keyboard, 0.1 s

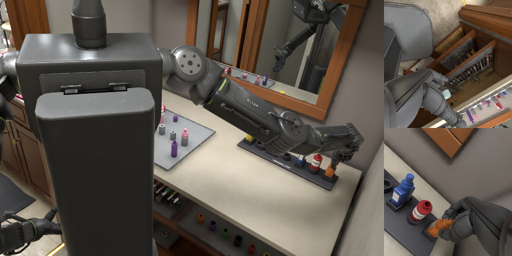R 577 715 894, 0 100 -1, 58 1 82, 18, tips 12 22 105, 21 52 106, 5 53 105, -8 34 56, -18 33 50. L -328 806 702, 52 -22 82, -22 -97 -12, 81, tips 13 10 103, 18 -89 104, 3 -90 105, -11 -90 102, -24 -88 86. Base. Camera 1621, 4 56 83, 100 -8 0

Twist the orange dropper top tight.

R> f1 e10 x17 thumb 0 7 -2 index -1 -3 -1 middle 0 -2 -1 ring 0 0 -2
